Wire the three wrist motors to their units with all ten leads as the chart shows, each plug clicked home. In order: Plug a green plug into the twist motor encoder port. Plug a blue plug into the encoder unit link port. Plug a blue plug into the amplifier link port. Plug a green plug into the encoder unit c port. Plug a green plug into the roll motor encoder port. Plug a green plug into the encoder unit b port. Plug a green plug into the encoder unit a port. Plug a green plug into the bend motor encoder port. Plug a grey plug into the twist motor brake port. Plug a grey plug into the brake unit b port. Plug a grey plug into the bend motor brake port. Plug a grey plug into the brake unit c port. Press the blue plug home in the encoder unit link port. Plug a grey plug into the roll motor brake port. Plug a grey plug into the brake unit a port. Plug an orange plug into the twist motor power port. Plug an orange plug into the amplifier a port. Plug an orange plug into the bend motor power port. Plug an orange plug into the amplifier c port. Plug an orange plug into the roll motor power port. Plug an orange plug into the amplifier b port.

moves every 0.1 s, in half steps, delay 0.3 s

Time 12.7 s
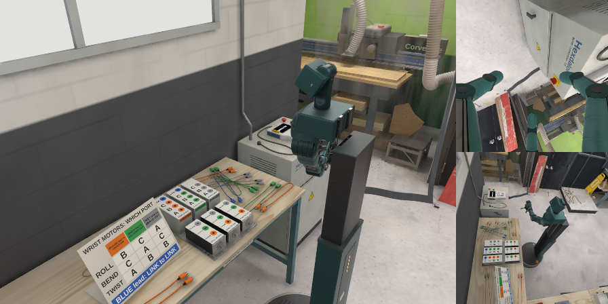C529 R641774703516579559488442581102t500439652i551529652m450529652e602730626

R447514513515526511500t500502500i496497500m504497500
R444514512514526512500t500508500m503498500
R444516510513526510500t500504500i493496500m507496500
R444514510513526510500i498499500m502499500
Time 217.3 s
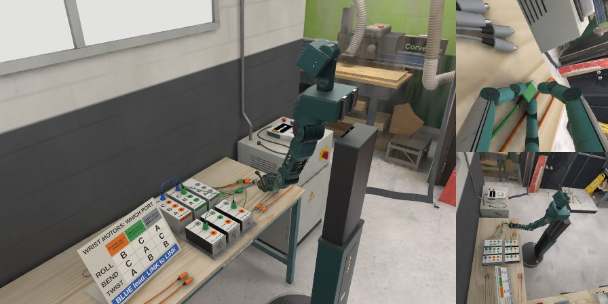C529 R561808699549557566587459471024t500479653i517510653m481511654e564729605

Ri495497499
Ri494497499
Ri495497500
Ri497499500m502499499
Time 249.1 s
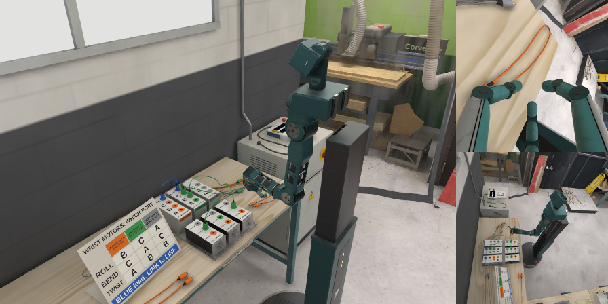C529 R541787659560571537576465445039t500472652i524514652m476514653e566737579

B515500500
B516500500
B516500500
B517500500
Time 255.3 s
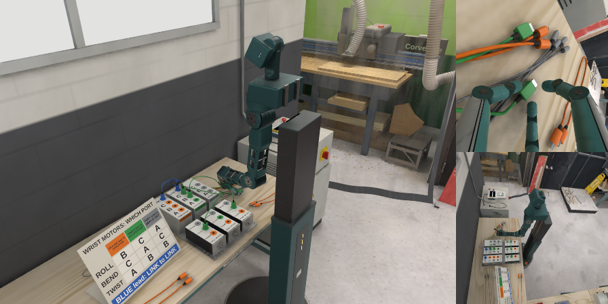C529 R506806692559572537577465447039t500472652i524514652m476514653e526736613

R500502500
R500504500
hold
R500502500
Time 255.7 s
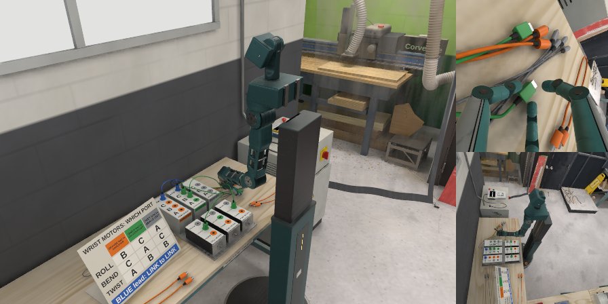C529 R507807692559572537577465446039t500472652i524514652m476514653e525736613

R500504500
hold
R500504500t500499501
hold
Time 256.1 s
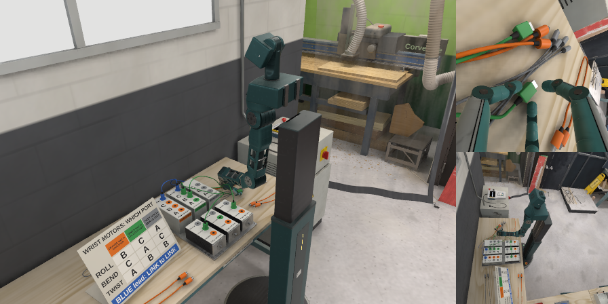C529 R507808692559572537577465446039t500472652i524514652m476514653e525736613

R500500500
hold
Rt500497501
hold
hold
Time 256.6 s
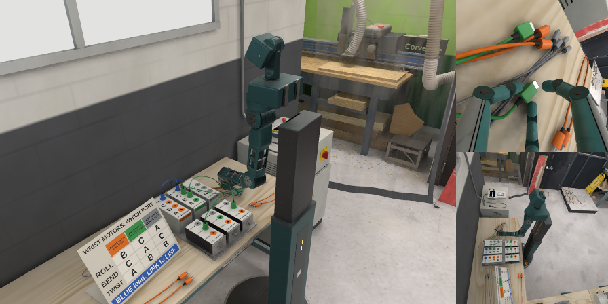C529 R507808692559572537577465446038t500474652i524514652m476514653e525736613

Rt500497501
Rt500501501i498499500m503498500
R500502500t500504500i496498500m504498500
Rt500501500i499500500m501499500
Rt500505498i494496498m506496497
Rt500501500i498499500m501499500
R500502500t500502499i497498499m504498499
R500502500t500507497i491495496m509495496
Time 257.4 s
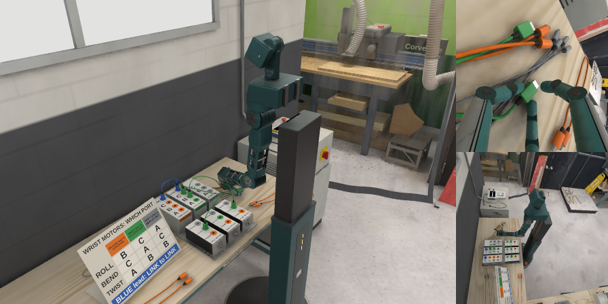C529 R507808692559572537577465446032t500476652i522513652m479512653e525736613

Rt500516493i481489490m520488489
Rt500518492i480488488m522487487
R500502500i486492492
Rt500518492i495497497
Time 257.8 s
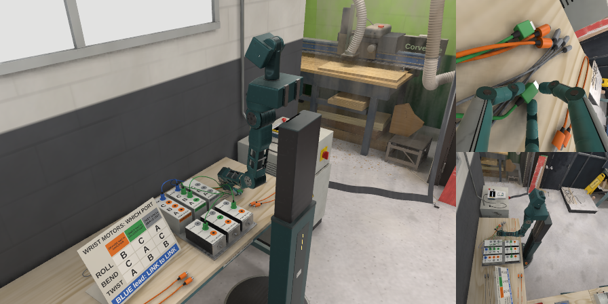C529 R507808692559572537577465446025t500478651i517510651m482510651e525736613

Ri499500501m521488488
Rt500518492
Rt500518492i500500501m522487487
hold
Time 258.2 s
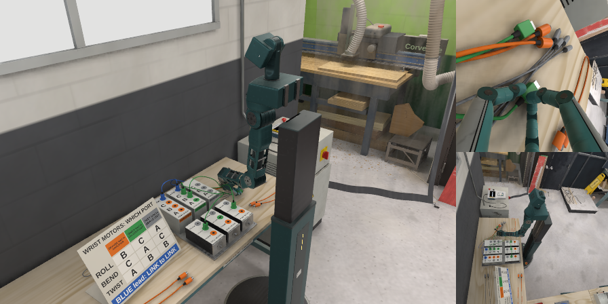C529 R507809692559572537577465446010t500480651i498499640m484509651e525736613

Rt500519491i498499499m523487486
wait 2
Rt500517493i501501502m520488489
Rt500516493i502501502m519489490
hold
Rt500517493m521488489
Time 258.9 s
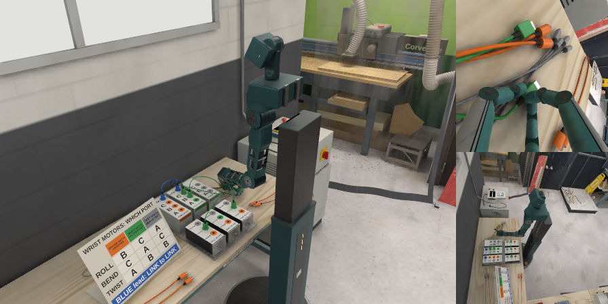C529 R507809692559572537577465446010t500480651i498499642m484509651e525736613

hold
hold
R503502501t500519491i496498498m524486486
Rt500522489i494497496m527485483
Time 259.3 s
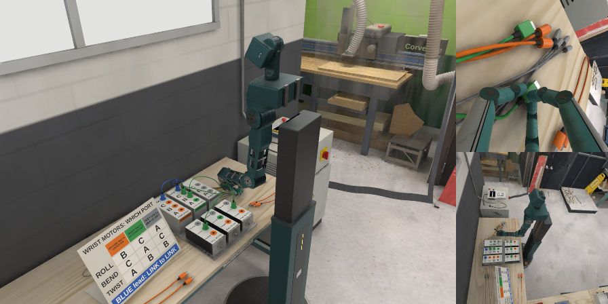C529 R507809692559572537577465446009t500481652i500500643m483510652e525736613

Rt500524487i492496494m529483481
hold
R500498500
R500494500i495497497
R501492502t500522489i499499500m527485483
R501490502t500518492i504502504m522487488
R500484500
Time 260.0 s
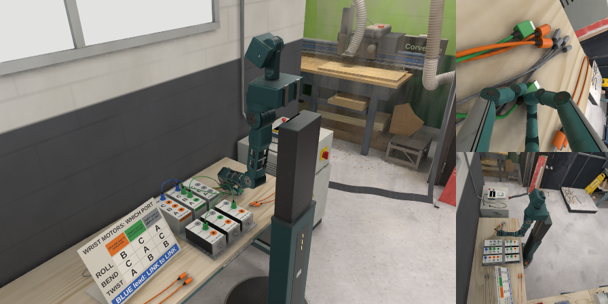C529 R507808692559572537577465446012t500481652i496498640m483510652e525736613

R499480498i503502503m522487487
R499478498
R502478499t500515493i503502502m518489490
R502478499
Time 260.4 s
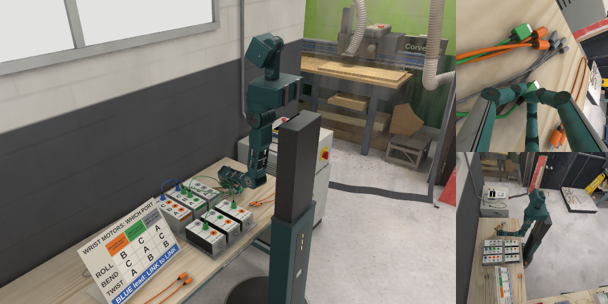C529 R507806692559572537577465446010t500481653i498499643m483510653e526736612

R500480500
R498486501
hold
hold
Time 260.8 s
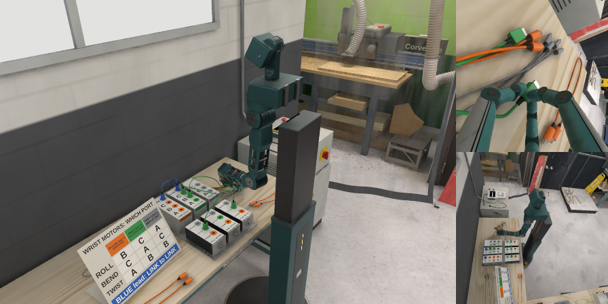C529 R508801692559572537577465446010t500481653i501501645m483510653e527737611

R500500500
R501498502
R501486508498496496500
R502472516497492493500
R506454524497486488500
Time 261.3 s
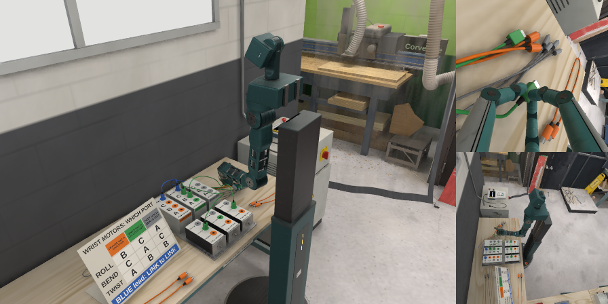C529 R507800692559572537577465446010t500481653i501501645m483510653e527737611

R505444528498482484500
R501446523497478482500
R496452517496476480500
R494460511498476479500
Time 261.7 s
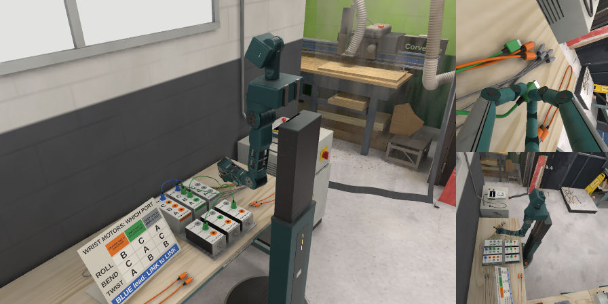C529 R508793696560569541578459453010t500481653i501501645m483510653e527737612

R492464508500476478500
R490468502500474478500
R487470501498474479500
R487472499498476479500
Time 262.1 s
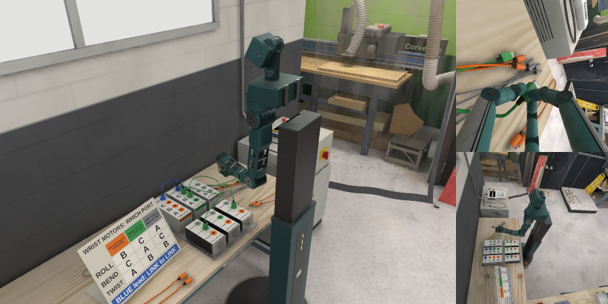C529 R507783699562560550578447467010t500481653i501501645m483510653e526736613

R487474499500476478500
R487476499500476478500
R487476499500476478500
R485478495500476478500
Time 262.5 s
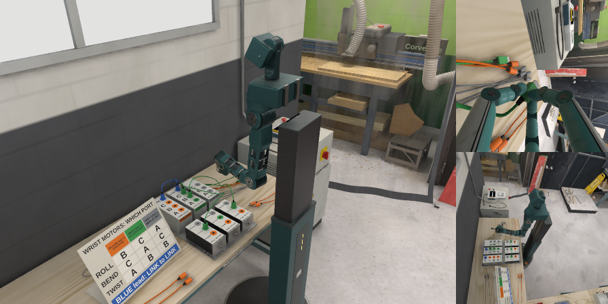C529 R504776700560551561574435482010t500481653i501501645m483510653e526737612

R485478495500476478500
R485478495500476478500
R487480495500476478500
R486480493499478477500
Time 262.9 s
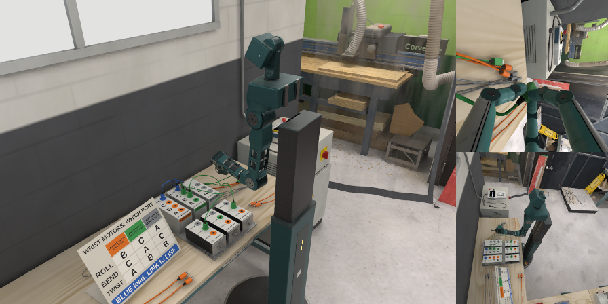C529 R501771699556542572564424495010t500481653i501501645m483510653e527737610

R484480494499478477500
R482480492500478478500
R484482492500476478500
R485484489499476477500
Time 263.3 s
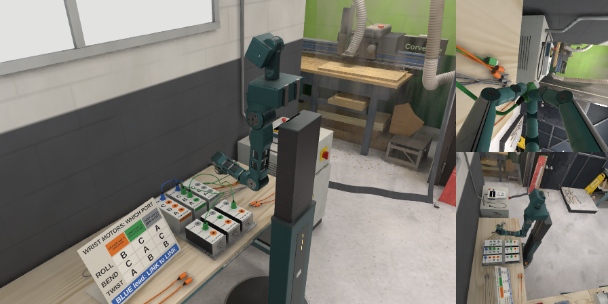C529 R498766698549534581551414505010t500481653i501501645m483510653e528737609

R486484488499478477500
R486484486499478477500
R486486486499478477500
R484488487499478477500
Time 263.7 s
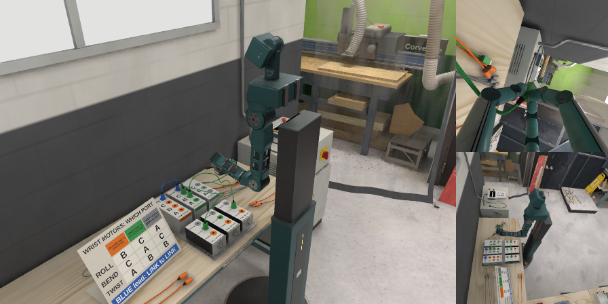C529 R494762697539527588534407513010t500481653i501501645m483510653e529737608

R484488487499478477500
R484488483499478477500
R485490480499478477500
R483490481499478477500
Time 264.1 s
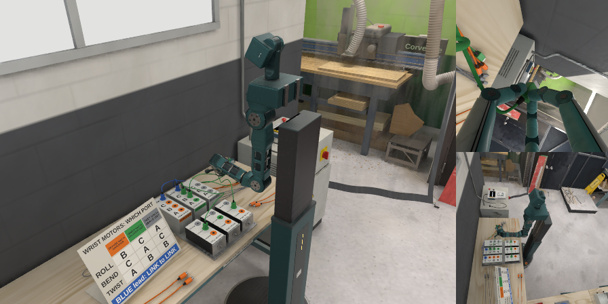C529 R491759694528522594516403518010t500481653i501501645m483510653e531737606

R483490481499478477500
R482492482499478477500
R483494481499478477500
R483492481501478476500
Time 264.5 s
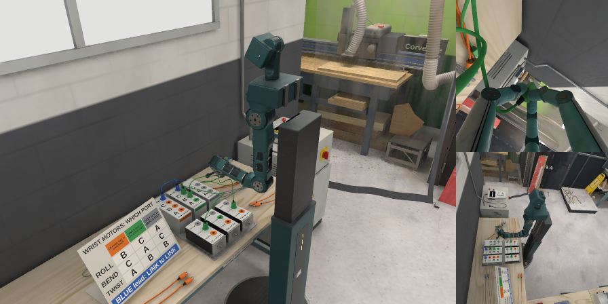C529 R487757690516519597496402520010t500481653i501501645m483510653e534737605

R485492480501478476500
R483492479499478477500
R482492477499478477500
R482492477499478477500
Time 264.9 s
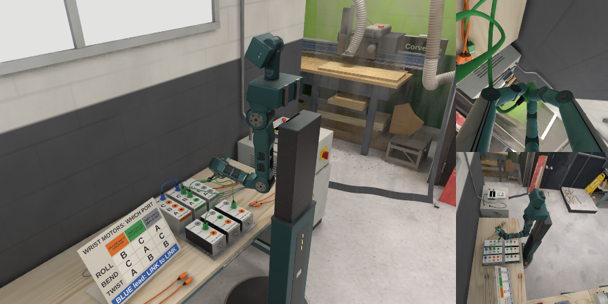C529 R483755686503517599475405517010t500481653i501501645m483510653e536736604

R484494476499476477500
R482494477501476476500
R481496475501478476500
R478496474501478476500
